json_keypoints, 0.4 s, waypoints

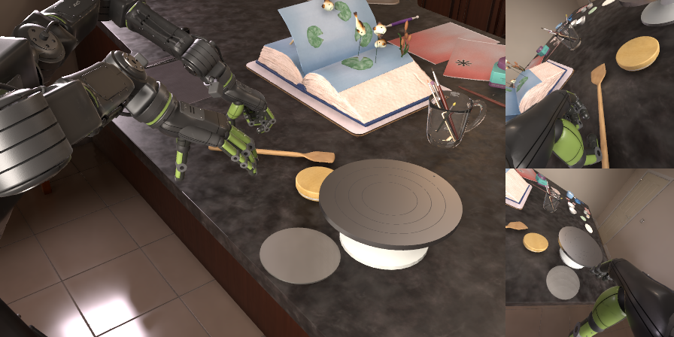R 425 64 223, 13 5 -99, 94 30 14, 96, tips 15 -12 123, 21 106 124, 4 106 125, -13 107 122, -28 104 102. L 408 452 48, -1 -1 -100, -93 -36 1, 16, tips 17 -25 106, 17 -68 108, 7 -43 74, -10 -40 66, -22 -39 60. Camera 644 -732 794, -16 81 -57, 98 18 -1
{"right": {"points": [409.1, 58.0, 342.2, 370.1, 47.2, 215.2, 479.7, 81.5, 231.6], "thumb": [14.9, -12.0, 123.1], "index": [21.1, 105.7, 124.2], "middle": [3.9, 106.2, 125.3], "ring": [-12.5, 106.7, 121.6], "little": [-28.2, 104.4, 102.2]}, "left": {"points": [409.1, 453.1, 167.9, 391.9, 445.8, 48.0, 425.0, 458.7, 47.8], "thumb": [16.8, -25.4, 106.0], "index": [17.0, -68.4, 107.8], "middle": [6.6, -43.4, 74.3], "ring": [-10.1, -40.2, 66.1], "little": [-21.6, -39.2, 59.7]}}

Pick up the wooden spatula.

{"right": {"points": [422.5, 73.3, 289.8, 390.7, 61.5, 160.9, 496.1, 104.5, 183.2], "thumb": [14.9, -11.9, 123.1]}, "left": {"points": [401.2, 453.4, 169.9, 389.8, 438.4, 50.1, 411.1, 466.7, 49.7], "thumb": [16.3, -24.8, 106.5], "index": [16.9, -68.2, 107.7], "middle": [6.6, -43.4, 74.4], "ring": [-10.1, -40.2, 66.3], "little": [-21.1, -39.3, 59.1]}}
